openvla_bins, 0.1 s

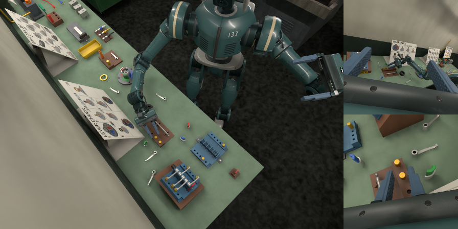R -91 100 1074, 42 87 26, -87 47 -15, 28. L 398 -107 644, -98 17 7, -15 -96 23, 110. Base. Camera 1062, -7 -44 -90

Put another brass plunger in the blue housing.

129 131 132 128 128 128 64 128 128 128 128 128 128 255 128 128 128
